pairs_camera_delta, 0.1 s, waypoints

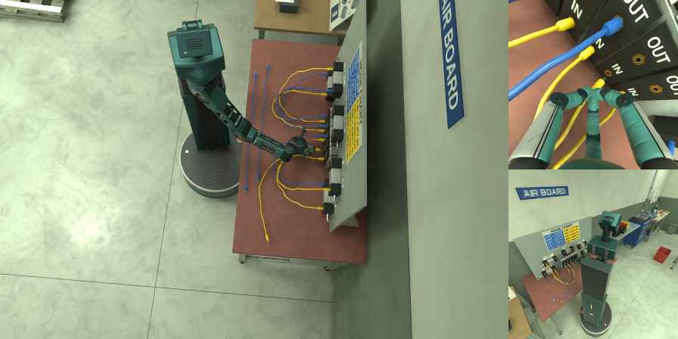R 317 -113 2219, 75 11 65, 28 84 -46, 0, tips 0 -10 154, 5 3 152, -8 5 154. Base. Camera 2122, 3 -30 -95

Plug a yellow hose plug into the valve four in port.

position x=+10 y=-1 z=-1 rotation rx=+0.2 ry=-1.0 rz=-0.2 thumb thumb_x=+0 thumb_y=+9 thumb_z=-4 index index_x=-6 index_y=-4 index_z=-4 middle middle_x=+11 middle_y=-6 middle_z=-7 | base forward=+0 left=+0 turn_left=+0.0
